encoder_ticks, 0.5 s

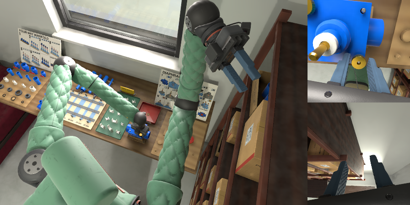R joints 87 -10 -2 105 40 90 73, 423 -305 1091, -63 -76 -13, 4 -19 98, 40. L joints 91 33 -128 118 -110 58 -92, 582 99 115, 0 0 -100, -5 -100 0, 31. Torso joints 840. Base. Camera 46 -250 1482, 49 23 -84, 44 -90 1
3034,1937,2025,3246,2502,3067,2876,40,3084,2424,597,3395,802,2703,999,31,840,0,0,2048

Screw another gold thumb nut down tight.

3033,1938,2026,3247,2502,3067,2876,40,3009,2464,688,3394,778,2774,1712,31,841,0,0,2048
